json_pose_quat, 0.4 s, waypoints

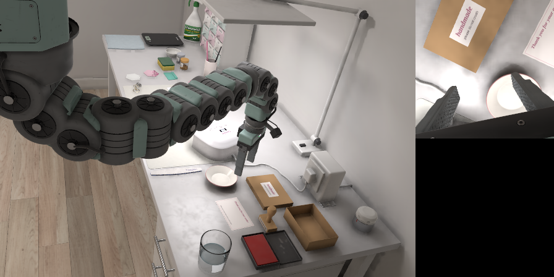R 718 206 72, 0 -1 -100, -77 -64 1, 84. Base. Camera 157 -682 851, 35 75 -56, 93 -33 14
{"arm": {"position": [0.718, 0.206, 0.072], "rotation": [0.003, 0.906, -0.424, -0.001], "gripper": 0.084}, "base": [0.000, 0.000, 0.000]}

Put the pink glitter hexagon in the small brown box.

{"arm": {"position": [0.717, 0.207, 0.072], "rotation": [0.003, 0.906, -0.424, 0.000]}, "base": [-0.097, 0.054, 0.003]}
